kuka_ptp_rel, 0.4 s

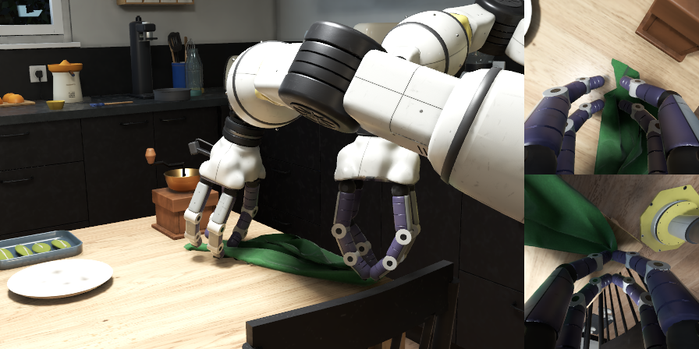R joints 121 9 -106 99 -61 70 73, 565 87 808, -2 11 -99, -99 -16 0, 0, tips 29 -11 236, 29 13 235, -29 11 236, -29 -9 236. L joints 113 6 -117 61 -75 70 -33, 949 55 788, 31 3 -95, 9 -100 0, 31, tips 29 29 234, 29 -28 235, -29 -29 234, -29 30 234. Torso joints 386. Camera 131 1174 1232, 51 -83 -21, -85 -52 -2

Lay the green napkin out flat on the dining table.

L: GRIP(15.6)
L: SET_thumb({thumb_x 0.0, thumb_y -4.7, thumb_z -0.1})
L: SET_index({index_x 0.0, index_y 6.8, index_z -1.0})
L: SET_middle({middle_x 0.0, middle_y 5.6, middle_z 0.0})
L: SET_ring({ring_x 0.0, ring_y -3.8, ring_z 0.0})
